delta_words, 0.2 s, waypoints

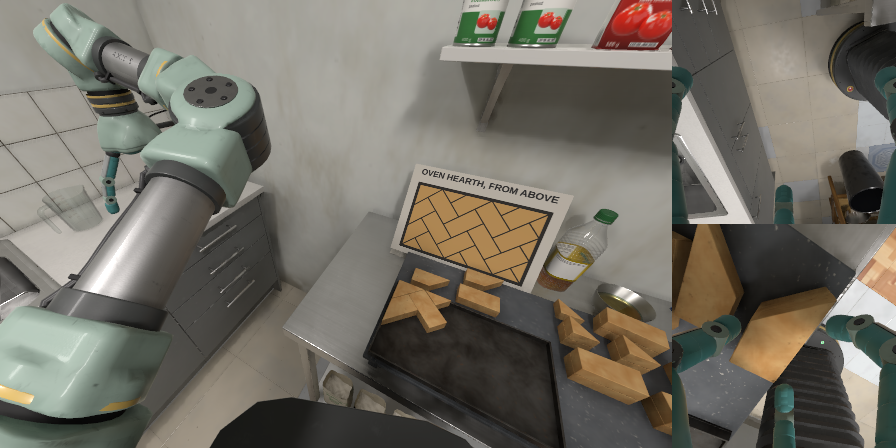R 599 511 -20, 3 100 6, -47 7 -88, 75, tips 0 -46 147, 39 22 147, -39 23 147. L -364 254 433, 0 100 0, 99 0 -14, 142, tips 0 82 147, 71 -41 147, -71 -41 147. Base. Camera 633, 0 63 78, 100 0 0

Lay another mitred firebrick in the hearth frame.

R left 1 down 8 near 1 open 1t500500500i500500500m500500500 L right 0 tipaway 0 B500500500
